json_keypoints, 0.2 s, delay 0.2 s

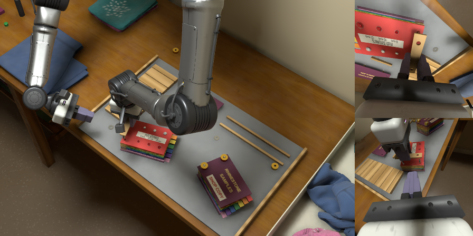R 305 26 949, -63 68 -37, 74 68 0, 0. L 203 97 921, 0 0 -100, 54 -84 0, 19. Base. Camera 651 893 2185, -37 -45 -81, -78 63 0
{"right": {"points": [380.2, -55.8, 994.4, 297.6, 19.4, 949.5, 312.3, 33.0, 949.5]}, "left": {"points": [203.1, 96.9, 1040.9, 213.2, 80.5, 920.9, 192.3, 113.4, 920.9]}, "base": [0.0, 0.0, 0.000]}

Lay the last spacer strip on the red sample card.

{"right": {"points": [379.6, -55.8, 994.1, 296.8, 19.4, 949.4, 311.6, 32.9, 949.3]}, "left": {"points": [204.0, 97.8, 1032.6, 209.7, 89.4, 912.6, 198.9, 106.2, 912.6]}, "base": [0.1, 0.1, 0.000]}
